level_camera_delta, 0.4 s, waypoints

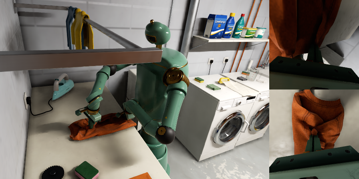R -207 700 882, -14 98 14, -70 -20 68, 3. L -6 716 1052, -21 75 63, -35 -65 67, 3. Base. Camera 1638, 4 44 90, 100 -9 0

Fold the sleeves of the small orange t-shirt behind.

R501500501501499501515 L500500502500501500511 B500500500
